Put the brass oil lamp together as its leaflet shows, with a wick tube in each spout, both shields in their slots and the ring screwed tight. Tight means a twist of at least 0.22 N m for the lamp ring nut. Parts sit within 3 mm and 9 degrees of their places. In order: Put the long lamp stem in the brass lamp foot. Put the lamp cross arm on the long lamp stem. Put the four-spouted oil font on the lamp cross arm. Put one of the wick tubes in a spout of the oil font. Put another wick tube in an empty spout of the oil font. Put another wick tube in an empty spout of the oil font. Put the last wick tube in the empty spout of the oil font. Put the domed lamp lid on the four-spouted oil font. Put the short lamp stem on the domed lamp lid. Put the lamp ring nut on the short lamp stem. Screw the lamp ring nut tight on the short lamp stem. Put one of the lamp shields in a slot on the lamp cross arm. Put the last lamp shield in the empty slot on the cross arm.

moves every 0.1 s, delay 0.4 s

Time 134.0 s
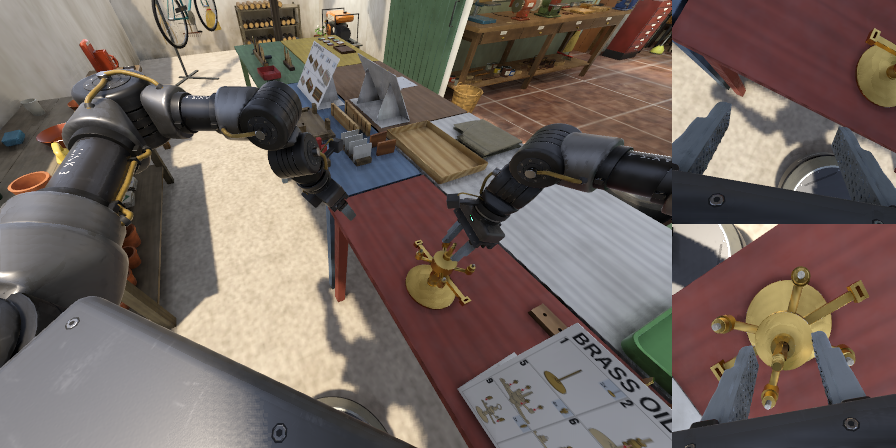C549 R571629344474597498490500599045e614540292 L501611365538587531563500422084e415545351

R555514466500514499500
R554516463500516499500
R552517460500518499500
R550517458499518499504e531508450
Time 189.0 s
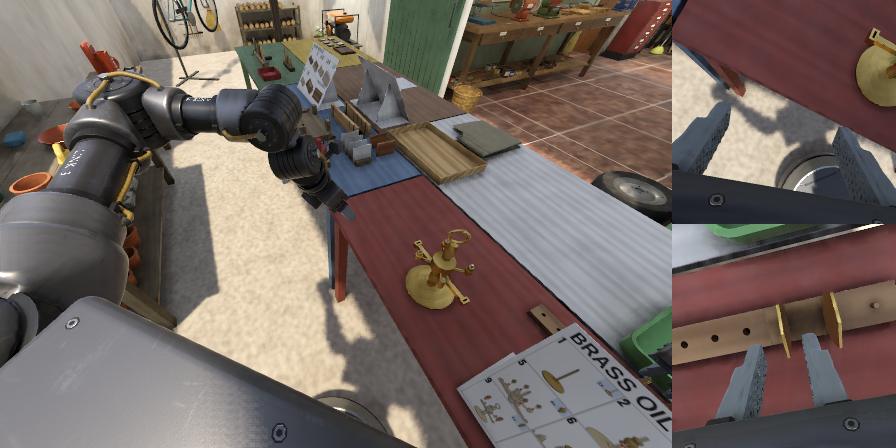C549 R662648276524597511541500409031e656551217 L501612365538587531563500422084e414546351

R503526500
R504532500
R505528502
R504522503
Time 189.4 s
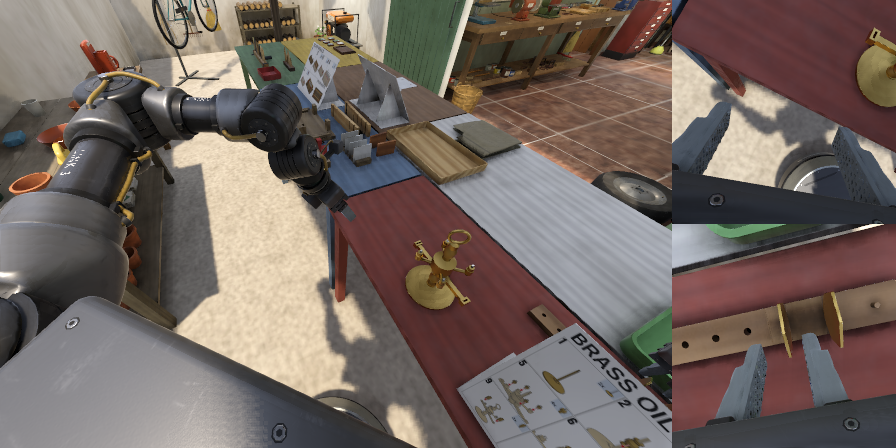C549 R662648276524597511541500409031e656551216 L501612365538587531563500422084e415546351

R503517502
R502514502
R502513501
R501508501
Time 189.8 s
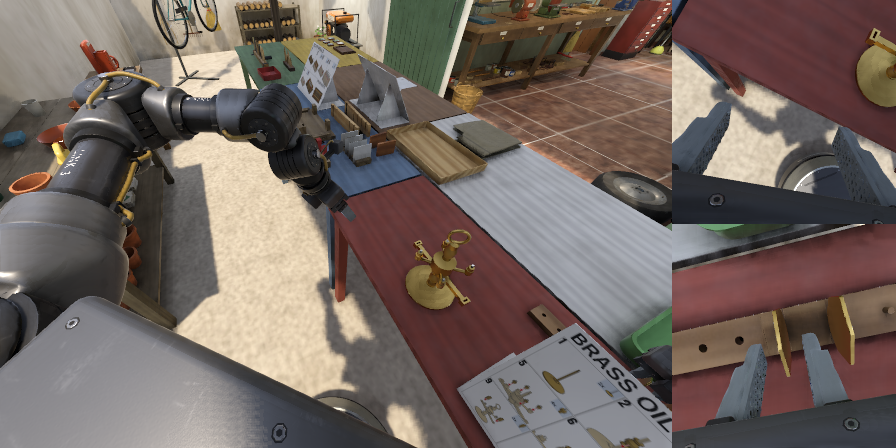C549 R663658276524597511541500409031e656555220 L501612365538587531563500422084e415546351

hold
hold
R500499500500500500469
hold
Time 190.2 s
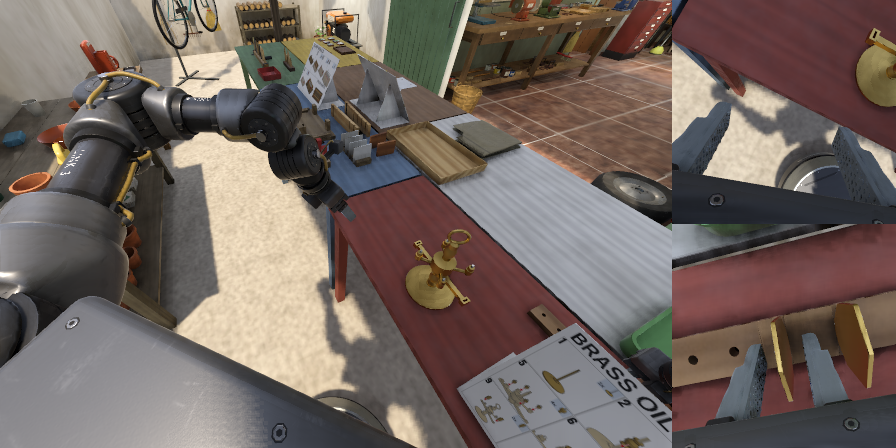C549 R664665277524597511541500409031e656558223 L501612365538587531563500422084e415546351

hold
hold
hold
hold
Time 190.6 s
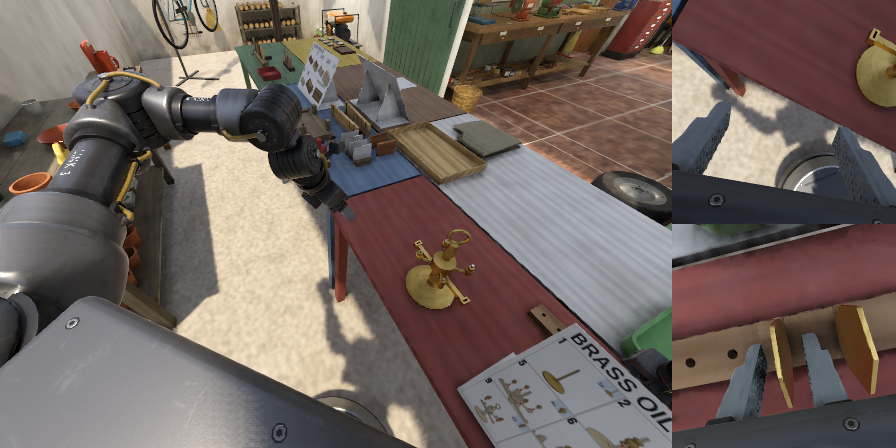C549 R664666277524597511541500409031e656559223 L501612365538587531563500422084e415546351

hold
hold
hold
hold
R499500501
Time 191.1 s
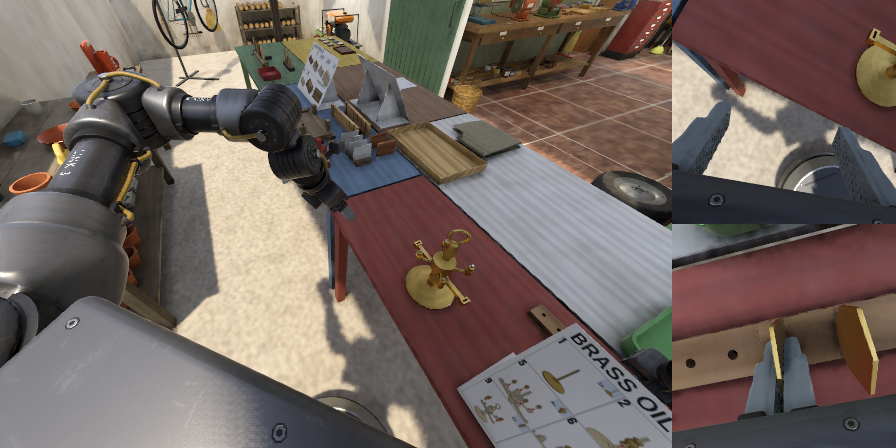C549 R664665277524597511541500409003e656559223 L501612365538587531563500422084e415546351

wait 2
R499494501
R499487501
R500480501
R500476502
R499469506
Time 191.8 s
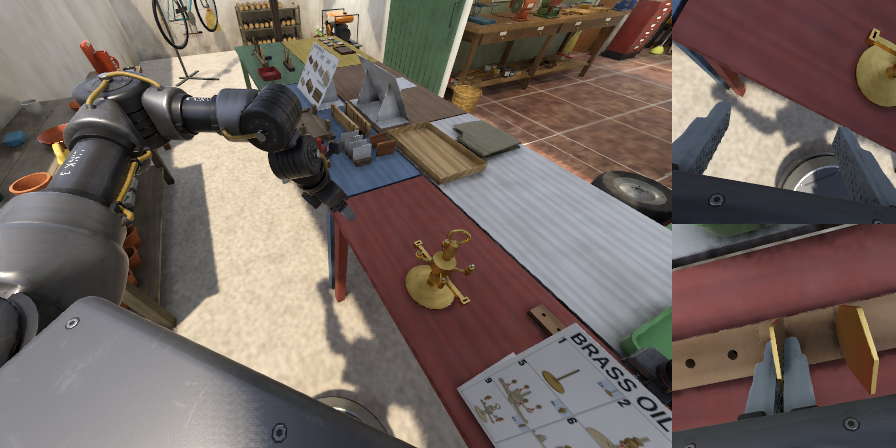C549 R664665277524597510541500409003e656559223 L501612365538587531563500422084e415546351

R499462511499500499500e500482502
R499454519e500479512
R498451526499499498500e498477519
R496451531499499498500
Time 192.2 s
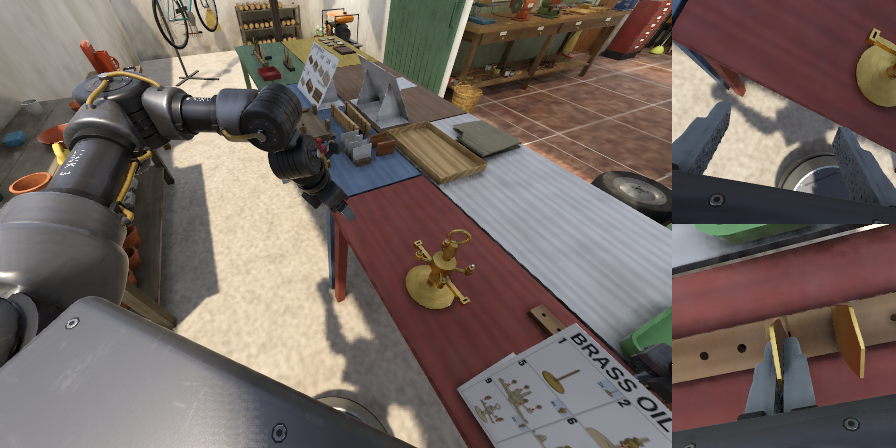C549 R664658278523597511541500409003e656556221 L501612365538587531563500422084e415546351

R495450537498499498500
R493452539498500498500
R491455540498500497500e488467542
R489457541e485465542
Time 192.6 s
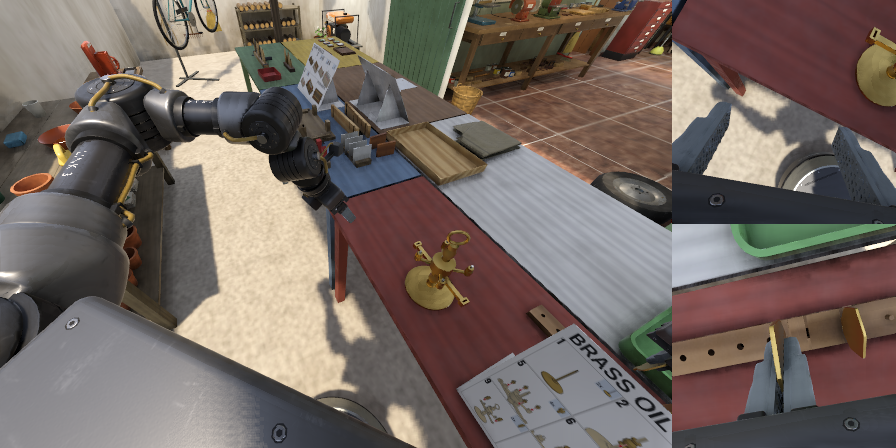C549 R664641285525596511542499409003e656549224 L501612365538587531563500422084e415546351

R487459544500500498500e480461544
R482464545500500498500e477469545
R478468547500499497500e473473546
R472473548e468475548
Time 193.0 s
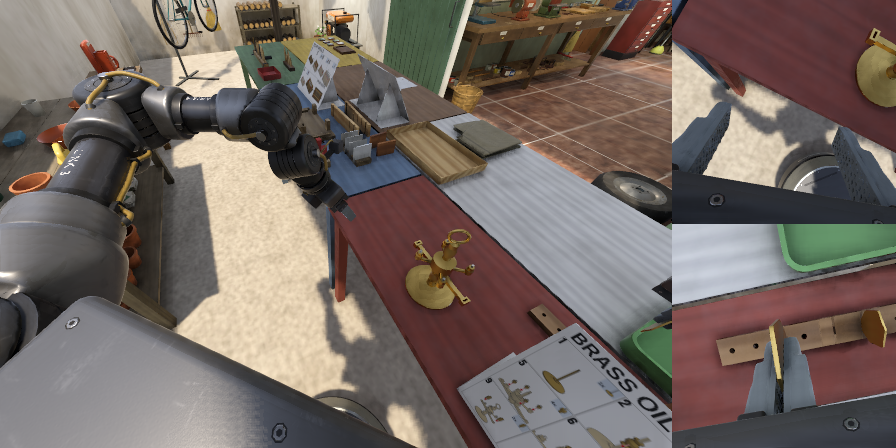C549 R661623300528596509542496410003e653540236 L501612365538587531562500422084e414546351

R469478546e466478546
R465480545500500499500e465482544
R462483543501500499500e462483542
R459489541e461487540
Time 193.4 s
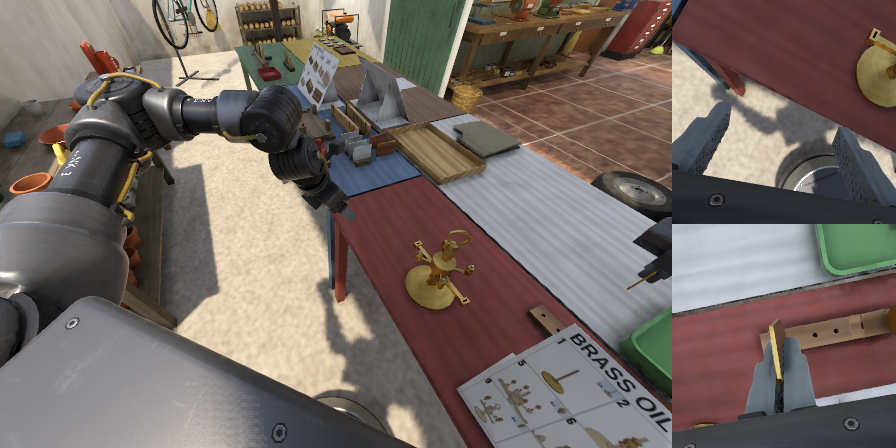C549 R653610318530595509543495410003e644527253 L501612365538587531563500422084e415546351

R457494540
R454498538501500500500
R452502536
R450505532501500501500
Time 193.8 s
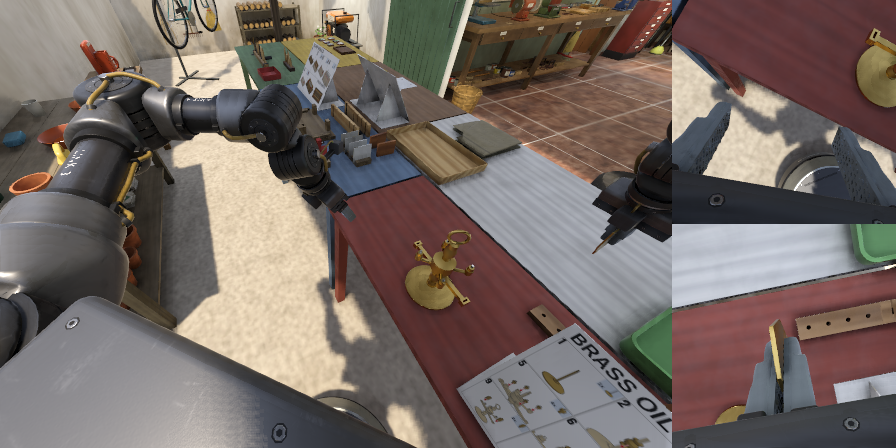C549 R640603335531595509543494410003e630519271 L501612365538587531563500422084e415546351

R447507530
R446510526501500501500
R445515523501500501500
R446520518501501502500e464514522
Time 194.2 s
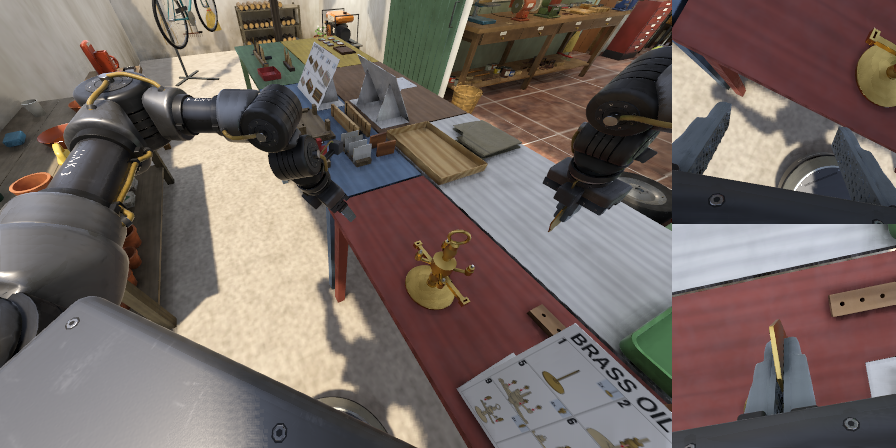C549 R622602349531594510543495410003e616519285 L501612365538587531563500422084e415546351

R448524514e466516519
R450528512501500502500e467519518
R450533512501500502500
R451534512501500503500
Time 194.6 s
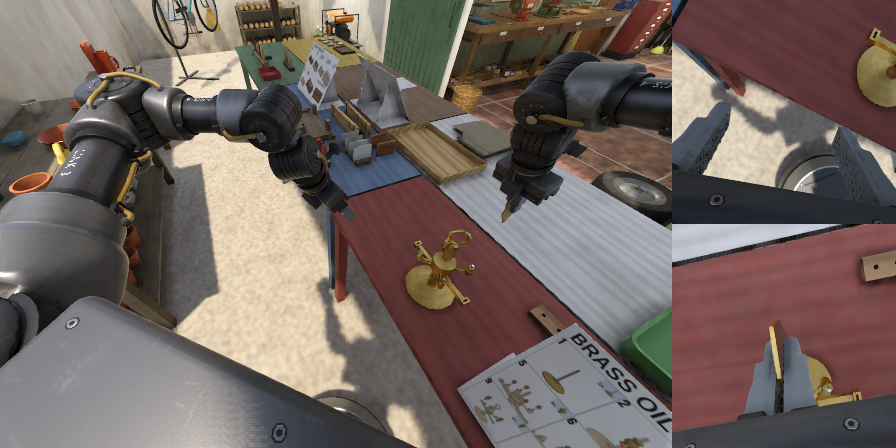C549 R601607359530595510543496410003e601523296 L501612365538587531563500422084e415546351

R452535510
R453535508500500502500
R455535506500500502500
R462531504
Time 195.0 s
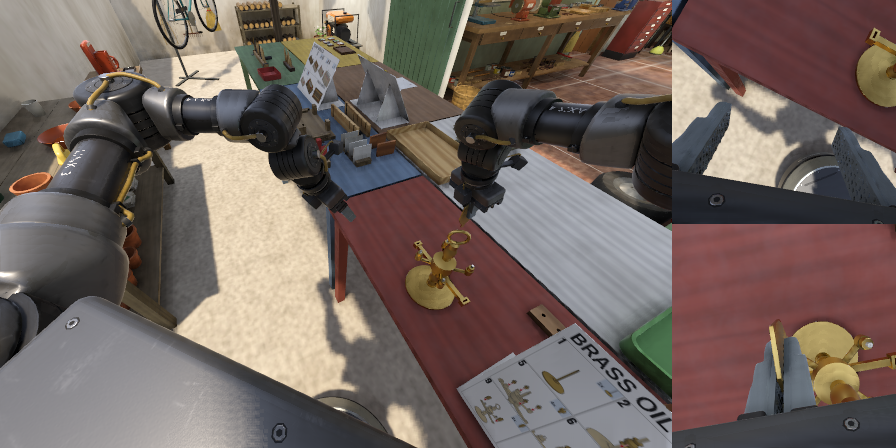C549 R581619364527596511542498409003e587531303 L501612365538587531563500422084e415546351

R468526503501501501500
R481516501
R492506501500500501500
R500500500
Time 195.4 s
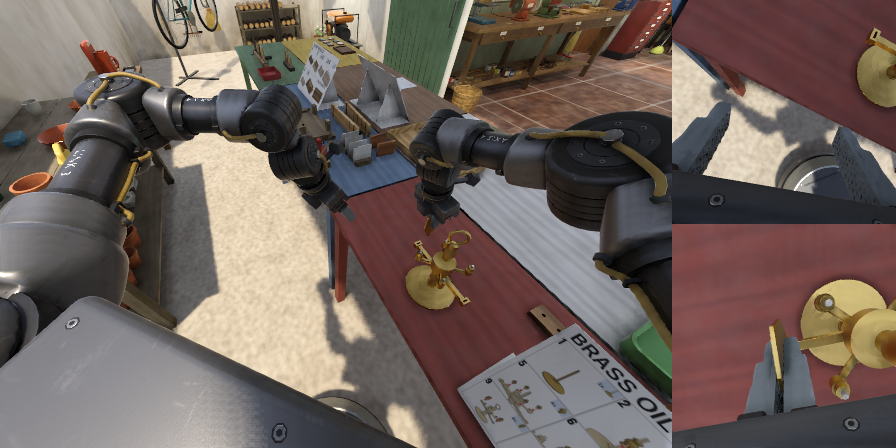C549 R564632367525596511542499409003e573542308 L501612365538587531563500422084e415546351

hold
hold
hold
hold
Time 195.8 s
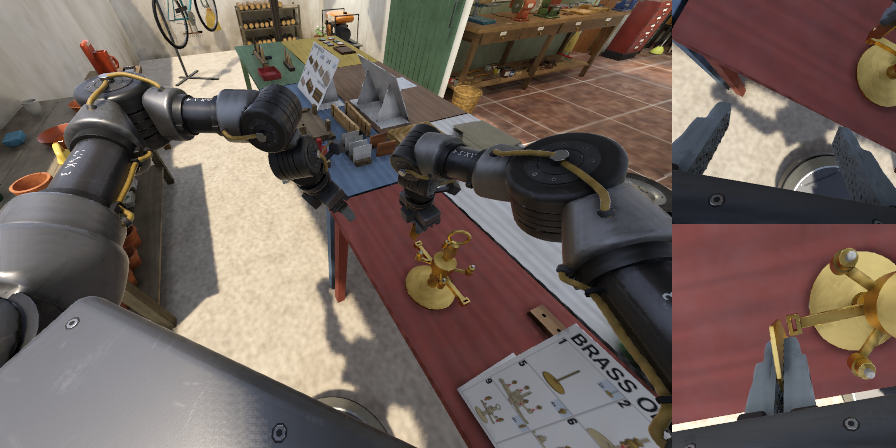C549 R557638367524597511541500409003e565549309 L501612365538587531562500422084e415546351

R502499500
R504499499
R505499499
R505499499
R505499499
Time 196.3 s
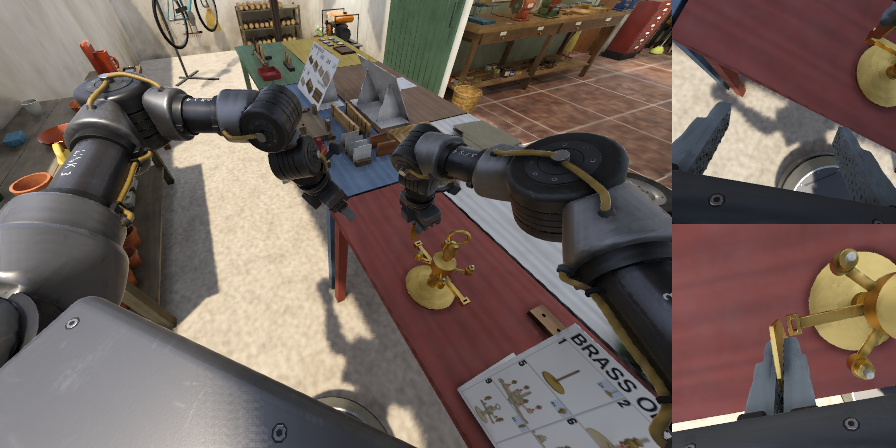C549 R557638367524597511541500409003e565549309 L501612365538587531563500422084e415546351

R505499499
R505500499
R505500499
R504501499
